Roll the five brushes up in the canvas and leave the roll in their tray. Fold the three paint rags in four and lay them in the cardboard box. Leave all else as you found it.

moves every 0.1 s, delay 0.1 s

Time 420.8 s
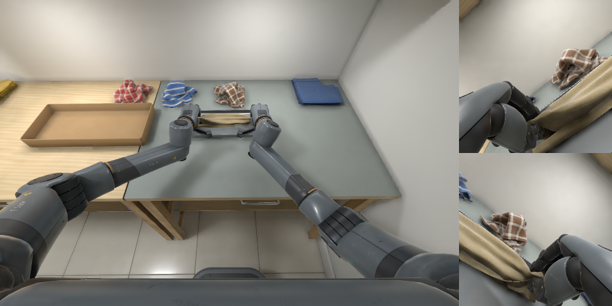C554 R528650401501588547499453588000t518545621i525559625m506552622r486543557e563612275 L464648399501589547499547411000t519455621i525438625m506442624r486457557e412593288 E500554

R500502495499500500500 L500502495
R500502495 L501502495499500500500e497497501
R500501495499500500500 L501502495e497497501
R500501494 L500502495499500500500e497499499
R499501495499500500500 L500502495
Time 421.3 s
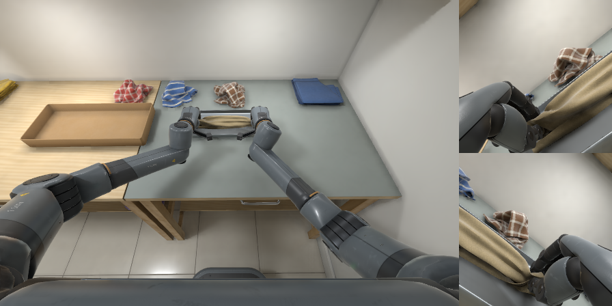C554 R528651398501589545499455589000t518545621i525559625m506552622r486543557e564613273 L464649396501589545499545411000t519455621i525438625m506442624r486457557e410592287 E500554

R499501497 L500501497499500500500
hold
hold
hold
hold
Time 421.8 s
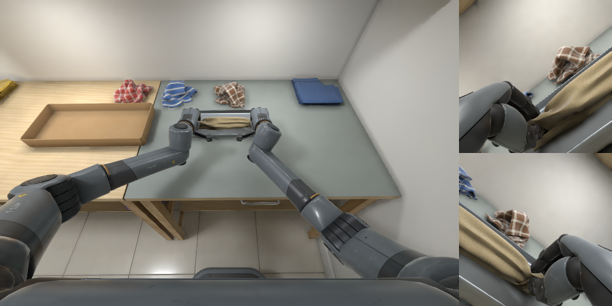C554 R528651397501590544499456590000t518545621i525559625m506552622r486543557e565613273 L464650394501590544499544410000t519455621i525438625m506442624r486457557e409592286 E500554

R501499501498500500500t504527485 L499499500498500500500
R501499502496500500500t503519491i499484494m500493496r500499502 L499499501496500500500t501482491i499517494m500512494r500501502
R500498502495500500500t500499499i500496498m500504500r500498506 L500499502495500501500t499502500i500505498m500501499r500501505
R501498502495500500500t499491502i500499499m500506502r500499506 L500498502495500501500t498511503i500502499m500498500r500503507
R501498502495500500500t499484503i501506500m500513503r500499506 L500498502496500500500t498518503i500495499m500491500r500502507
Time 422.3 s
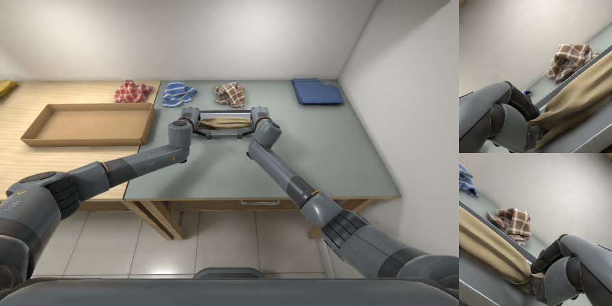C554 R528651397501592540499460592000t518544621i525559625m506552622r487541559e565612274 L464650395500592540499540408000t519456621i525438625m506442624r487458559e409591288 E500554

R501498502495500500500t499487503i500504500m500509502r500499505 L500498502496500500500t499513502i500497500m500495500r500501505
R500497502496500500500t500489501i501507500m500508500 L500498502495500500500t500511501i501494501m500493501
R500497502496500500500t500498500i500501500m500501500r500500502 L500497502495500500500t500503500i500498500m500498500
R502494502496500500500t500495500i501506500m500505500 L499493502496500500500t500506500i501493500m500493500
R502489501496500500500t500499500i500502500m500502500 L498488501497500500500t500501500i500498500m500499500
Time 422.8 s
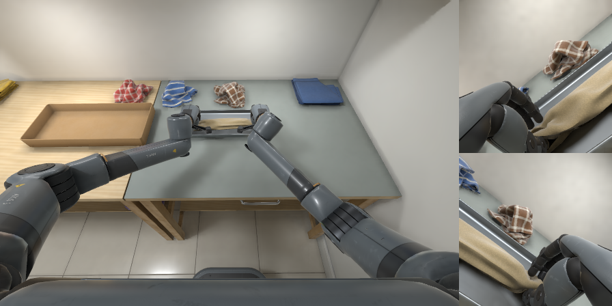C554 R528650398501595532499468595020t517528624i525565624m506565624r487540566e565610278 L464649396500595532499532405024t517474624i525434625m506433625r487460566e410587291 E500554

R502486500496500500500t500493500i501507500m500507500 L497486500497500500500t500506500i501494500m500494500
R502486499497500500500t500498500i500502500m500502500e507495506 L497486500497500500500t500502500i500498500m500498500
R503486500497500500500t500494500i501506500m500506500 L497486501497500500500t500507500i501493500m500493500
R504485501497500500500t500498500i500502500m500501500 L497486500497500500500t500502500i500498500m500498500
R505482499t500493500i501507500m500506500 L496482499498500500500t500506500i501494500m500494500
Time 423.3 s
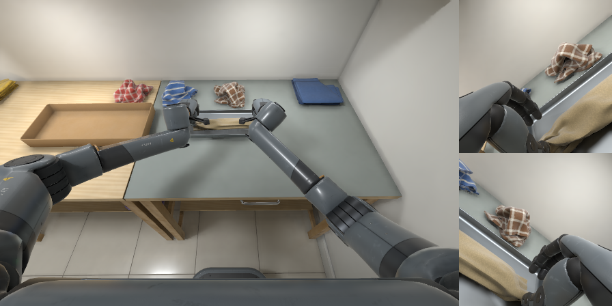C554 R530644398501597526499474597031t517523624i526571625m506571625r487540567e568607281 L462642396500596526499526404036t517479624i526427625m506427624r487460566e407582292 E500554

R508478497t500498500i500501500m500502500 L493479497t500502500i500499500m500499500
R509477497t500494500i501505500m500506500 L491477496t500504500i500496500m500496500e487485499
R508477497t500498500i500501500m500502500 L490477497t500502500i500498500m500498500
R508477497t500496500i500504500m500504500 L491477497t500503500i500497500m500497500
R507479497t500497500i500503500 L492479497
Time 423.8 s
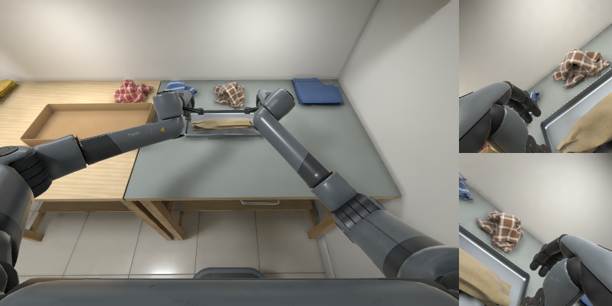C554 R533632397501597525499475597044t516516624i526577625m506577625r487540567e571606282 L458631395500597525499525403046t517485624i526422625m506422625r487460566e401576292 E500554

R504487498 L496486498
R502495499
hold
hold
B501500500
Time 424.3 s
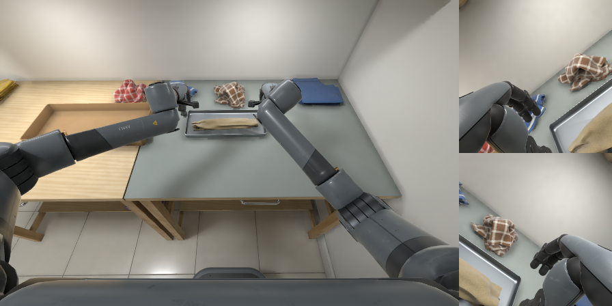C554 R535627396501597525499475597049t516514624i527580625m506580625r487540567e573605282 L456625394500597525499525403050t517486624i527420625m506420625r487460566e398572291 E500554

B509500500
B522500500
B537500500
B547500501
B551500501
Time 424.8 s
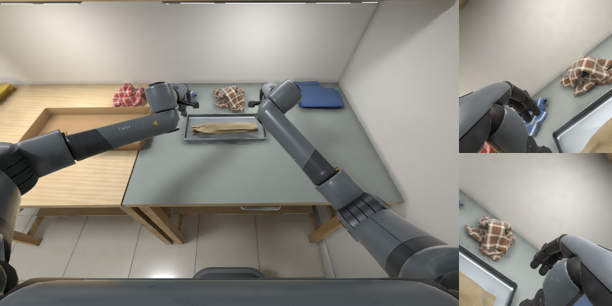C554 R535626397501597525499475597050t516514624i527580625m506580625r487540567e573605283 L456624395500597525499525403050t517486624i527420625m506420625r487460566e398573293 E500554

B548500501
B540500501
B526500501
B510500500
hold
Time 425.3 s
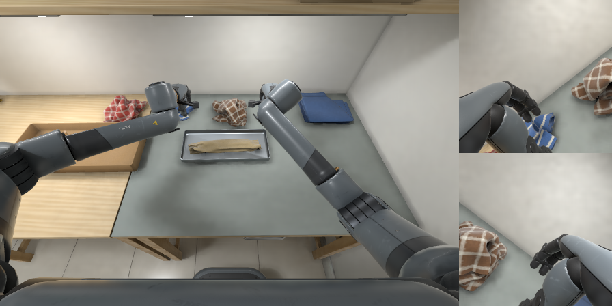C555 R535627395501597524499476597050t516514624i527580625m506580625r487540567e573605280 L456626393500597524499524403050t517486624i527420625m506420625r487460566e398572290 E500554

hold
hold
hold
hold
hold
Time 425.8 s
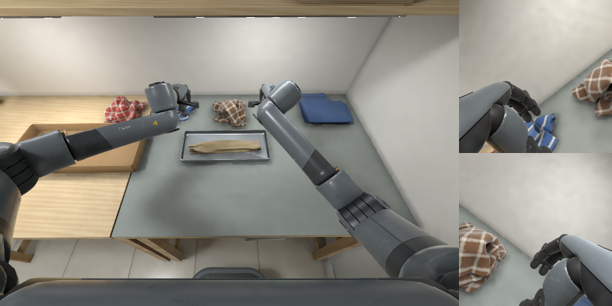C554 R535627396501597525499475597050t516514624i527580625m506580625r487540567e573605282 L456625394500597525499525403050t517486624i527420625m506420625r487460566e398573291 E500554

hold
L510503504498500500500
L521507510495500500500m500501500
L526509513493500500500
L526509513493500500500t500499500i500501500
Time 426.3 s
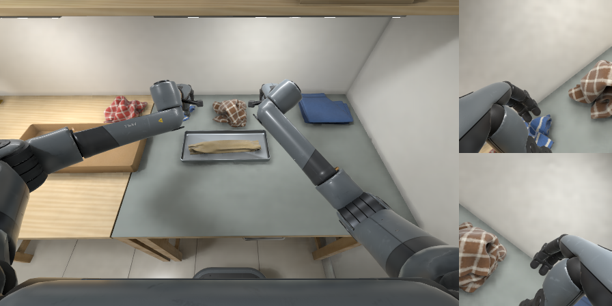C554 R535626396501597525499475597050t516514624i527580625m506580625r487540567e574605282 L461627396501598521499521402050t517486624i527420625m506420625r487460566e403573295 E500554

L525509512494500500500
L525509511495500500500
L526513510495500500500t500495500i500502500m500502500
L527517509496500500500t500499500i500501500m500501500
L527519508497500500500t500496500i500503500m500502500e534503511
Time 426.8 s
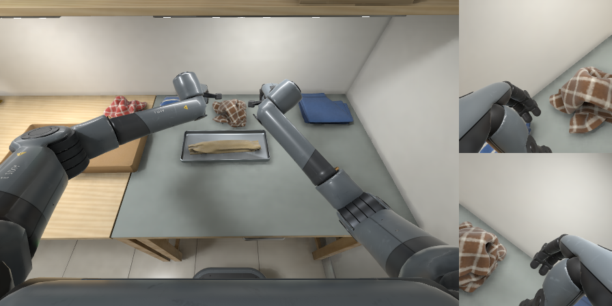C554 R535627396501597525499475597050t516514624i527580625m506580625r487540567e573605282 L474632402501600510499510400047t517485624i526421625m506421625r487460566e419575303 E500554

L525518506498500500500t500501500i500501500m500501500
L516511503499500500500
Li500499500
Lm500499500
hold
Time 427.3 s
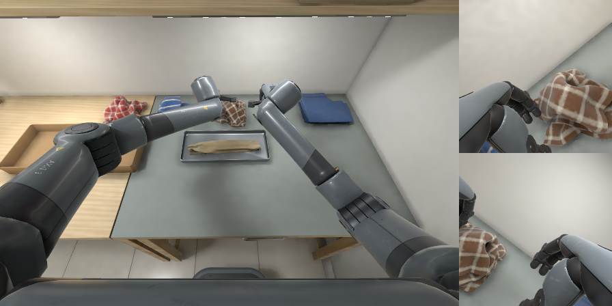C554 R535627396501597525499475597050t516514624i527580625m506580625r487540567e573605281 L484640404500600505499505400045t517484624i526423625m506423625r487460566e431576306 E500554

hold
hold
L501507500499493500500t500497500i500501500m500501500
L502514500498485500500t501492499i500504499m500504499r500500499
L504517500497482500500t500497500i500501500m500501500r500500501
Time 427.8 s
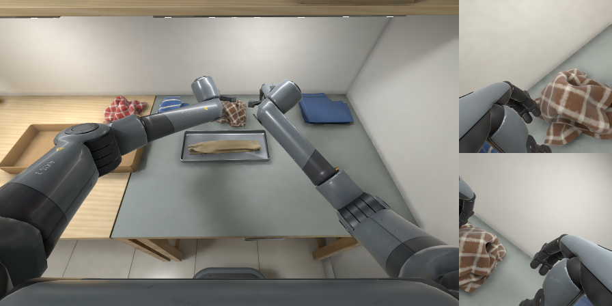C554 R535627396501597525499475597050t516514624i527580625m506580625r487540567e573605282 L484640405500600505503505400045t517484624i526423625m506422625r487460566e433577306 E500554

L504516501498484500500t501491498i500505499m500505499r500500499
L502513500499490500500t500503500i500500501m500500501r500500501
L501510499
L500508499
L501508499
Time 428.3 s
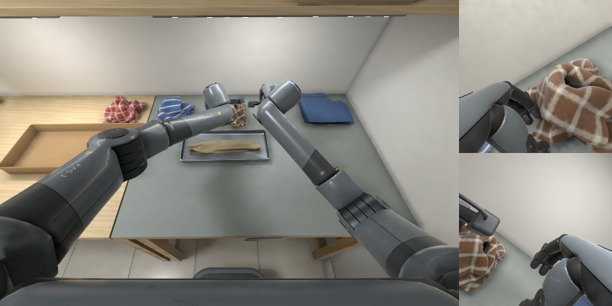C554 R535627396501597525499475597050t516514624i527580625m506580625r487540567e573605282 L485648404500600502525502403038t517480623i526425625m506425625r487460567e445580306 E500554

L501508500
L502508500i500500499
hold
hold
L501505499499500500500t500498500m500502499
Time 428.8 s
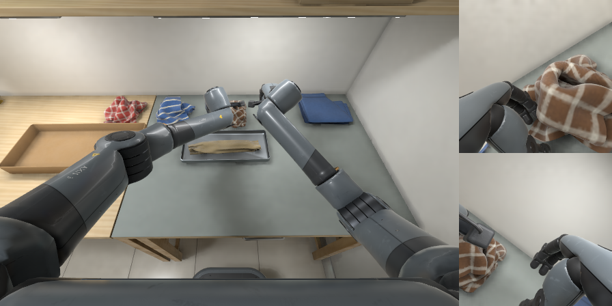C554 R535626396501597525499475597050t516514624i527580625m506580625r487540567e573605282 L486651405500600503525503403040t517482623i526425624m506425625r487460567e447581306 E500554

L501505499t500490499i500504500m500506498r500500498
Lt500498500i500499501m500501500r500500499
Lt500491498i500504500m500504499r500500498
Lt501486497i499508499m500508498r500500497
Lt501488498i499507500m500507499
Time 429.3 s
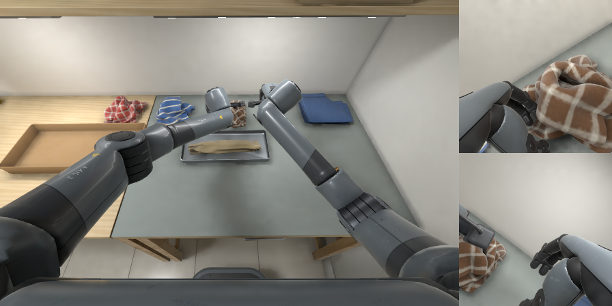C554 R535627396501597525499475597050t516514624i527580625m506580625r487540567e573605282 L486651405500600503526503403032t517476623i526426624m506428624r487460566e447581306 E500554

Lt501488498i499510499m500507499r500500497
Lt500496499r500500497
Lt500498500m500503500
Lt500503501i499507499m500500501r500500497
hold
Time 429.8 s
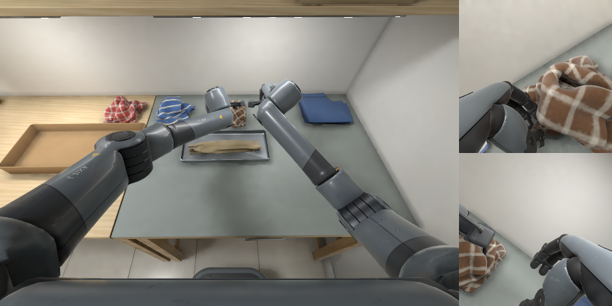C554 R535627396501597525499475597050t516514624i527580625m506580625r487540567e573605282 L486651405500600504526504403012t518462620i526429624m506438622r487460561e447581306 E500554

Lt500503501r500499497
Lt500497499i499509498m500503499r500499499
Lt501490497i499513498m500506498r500499499
Lt502481493i499517496m500510496r500499500
Lt503478490i498520494m500511495r500499499
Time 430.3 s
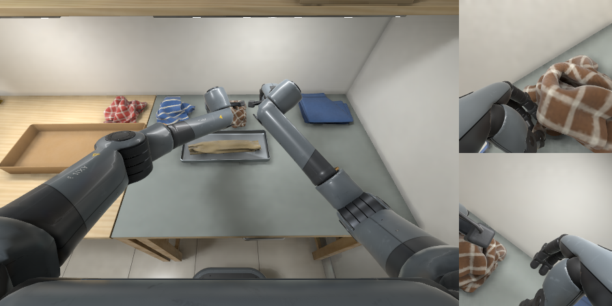C554 R535627396501597525499475597050t516514624i527580625m506580625r487540567e573605282 L486651405500600504526504403009t518461620i526430624m506440622r487459558e447581306 E500554

Lt502482491i498520494m500510496r500499499
Lt501487493
Lt501485492i498519494m500507497
L501506497i498520494m500506498
Lt502484491i498521493m500506498
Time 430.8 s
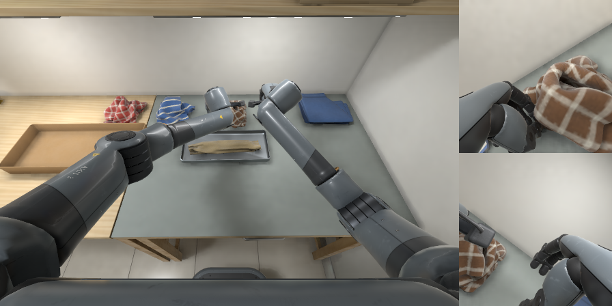C554 R535627396501597525499475597050t516514624i527580625m506580625r487540567e573605282 L486651405500600503525503403000t519450617i525436624m506451619r486457557e447581306 E500554

L501506498t502483491
Lt502482491i498521493m500506498
hold
Lt502481489i498522492m500506497
Lt502480489i498523492m500507497
hold
Lm500507496
Lt503478488i498523491m500507496
hold
Li498524491
L500505497t503478487m500508495
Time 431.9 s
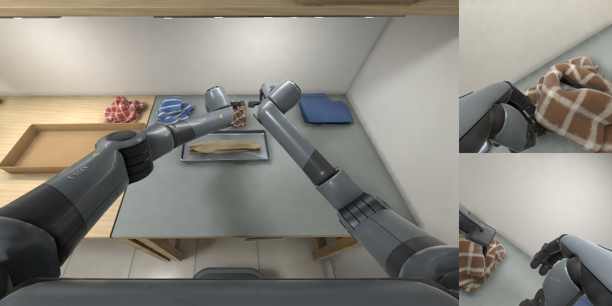C554 R535627396501597525499475597050t516514624i527580625m506580625r487540567e573605282 L486650406500600504525503403000t519451619i525437626m506453620r486457557e448581306 E500554

L498500496
L496496496t503477487
L495490497i498525490m500504498
L495487497m500503499
L495487496
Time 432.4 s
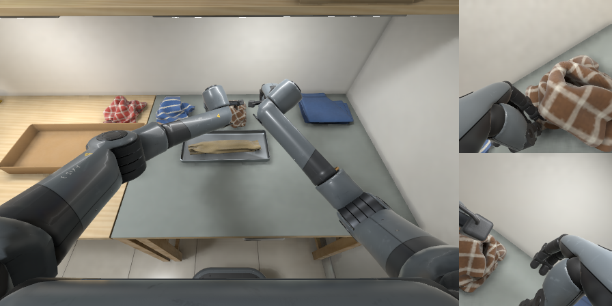C554 R535627396501597525499475597050t516514624i527580625m506580625r487540567e573605281 L484648404500600502525502403000t518450619i525438626m506458617r486457557e443580305 E500554

L493487495501501501500t503477487e480494501
L491483494504502501500
L488480492505502501500
L487480490506503501500i498526490m500504498
L488480489506503501500
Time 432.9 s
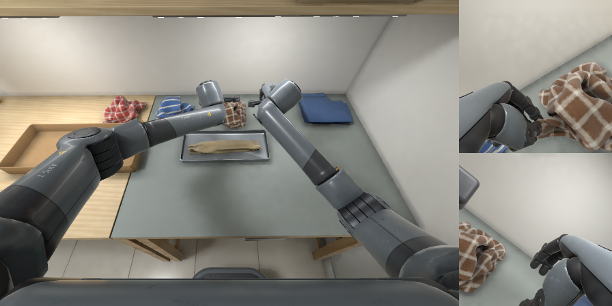C554 R535627396501597525499475597050t516514624i527580625m506580625r487540567e573605281 L480640401499600507523507403000t518449619i525437626m506458618r486457557e430578305 E500554

L489481490506503501500
L489480491506503502500t504476486i498526489
L488480491506503502500
L491484492504502501500i498526489m500504498
L495492496
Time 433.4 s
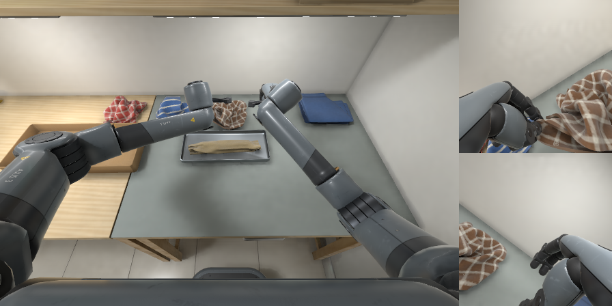C554 R535627396501597525499475597050t516514624i527580625m506580625r487540567e573605282 L474629396497598519517520403000t518449620i525438626m506459618r486457557e416577301 E500554

Li498527489
hold
hold
Lm500505497
L500499499501500500500
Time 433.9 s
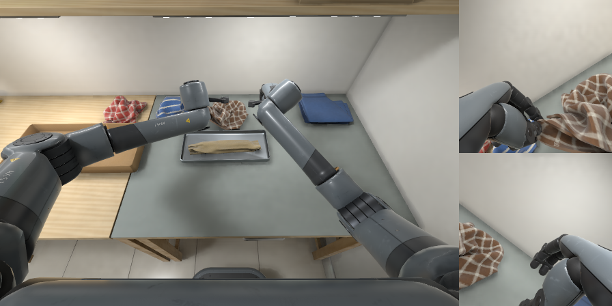C554 R535627396501597525499475597050t516514624i527580625m506580625r487540567e573605281 L472627395496598520517521404000t518449620i525438626m506459618r486457557e413576300 E500554

R503497496500500503500 L503491497504501500500e495496499
R507493491500500508500 L505482493508502501500
R509491489500500510500 L506475491511503502500
R509490489500500511500 L506474489512503502500
R509491489500500510500 L505475490512503501500
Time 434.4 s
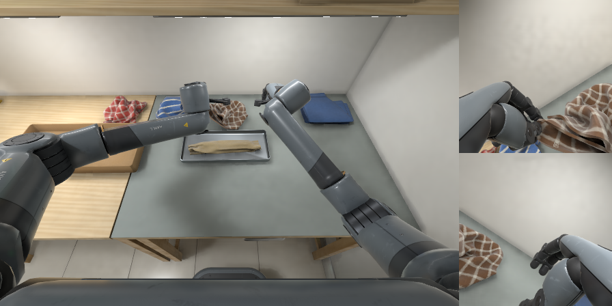C554 R537625393492597525501475597050t516514624i527580625m506580625r487540567e576607278 L474621393496595531514531406000t518449620i525438626m506459618r486457557e410575299 E500554

R510492489500500510500 L506476490511503501500
R510491489500500511500 L507475491511503502500e492495497
R509491488499500511500 L508474491512503502500e493494498
R508492488499499511500 L505474491511503501500
R506493488499499512500 L502474491508504500500
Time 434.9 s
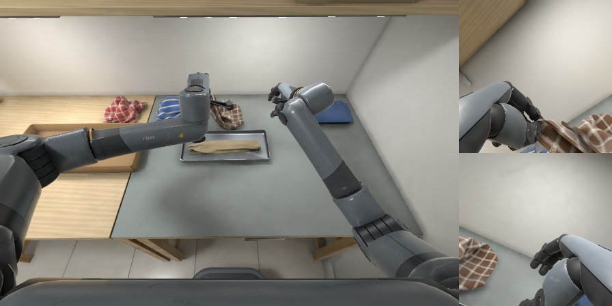C554 R541620387473593525506476597050t516514624i527580625m506580625r487540567e580609271 L477607388495586551507551414000t518449620i525438626m506459618r486457557e405573296 E500554

R505494489499500512500 L500473492507505500500
R505494489499500512500 L501473493508505500500
R506494489499499513500 L500473493508505500500e489490495
R506493489499499513500 L500472493507505500500e489489495
R505494488499499513500 L501472493507505500500e490490495
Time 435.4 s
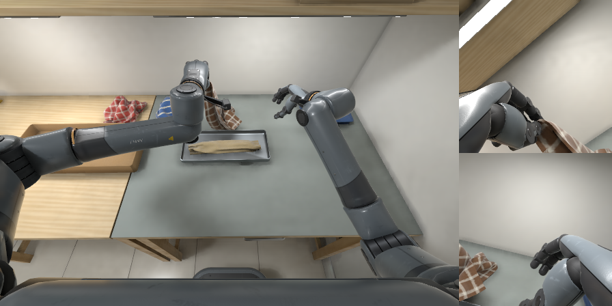C554 R543616381452585523510479597050t516514624i527580625m506580625r487540567e583612264 L478592385500577563500563423000t518449620i525438626m506459618r486457557e400570293 E500554

R505494488499500513500 L501473493507504500500e491492495
R505494489499500512500 L501472493508504500500e492493495
R504494489499499512500 L502472492508505500500e492492495
R501496489499499512500 L501472490506505499500e489489493
R498497489499499512500 L500472487505506499500
